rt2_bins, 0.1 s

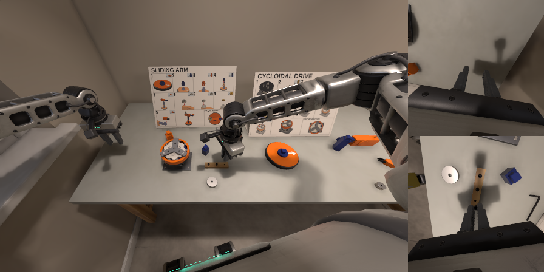R 379 -173 75, 1 0 -100, 99 16 1, 9. L 551 250 93, 0 0 -100, 16 99 0, 32. Base. Head -14 49. Camera 116 -19 531, 64 -16 -75, -25 -97 0

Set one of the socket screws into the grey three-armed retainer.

0 134 139 135 129 128 166 254 128 128 128 128 128 128 180 128 128 128 128 128
